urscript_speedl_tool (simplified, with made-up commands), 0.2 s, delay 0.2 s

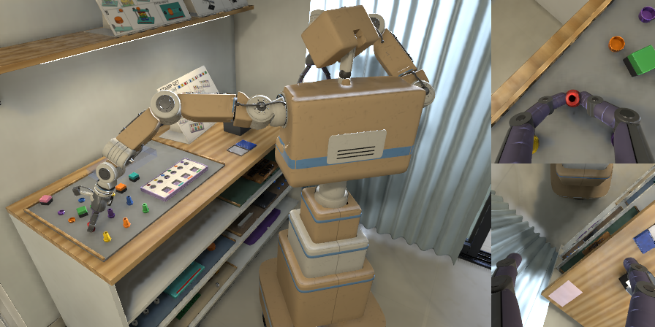R 292 520 1452, 0 100 0, -98 0 -19, 126, tips 0 -74 146, 0 74 147. L -539 786 862, -46 88 -9, -20 0 98, 11, tips 0 14 146, 0 -14 146. Base. Camera 1600, -1 54 84, 100 2 0

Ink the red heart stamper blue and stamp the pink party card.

right: speedl(in_tool([0.000, 0.000, 0.000, 0.00, 0.00, 0.00]), a=5)
right: rq_move(0)
right: set_thumb([0.000, 0.000, 0.000])
right: set_index([0.000, 0.000, 0.000])
left: speedl(in_tool([0.038, 0.014, -0.089, 0.00, 0.00, 0.00]), a=5)
left: rq_move(255)
left: set_thumb([0.000, 0.000, 0.000])
left: set_index([0.000, 0.000, 0.000])
set_base([0.000, 0.000, 0.00])
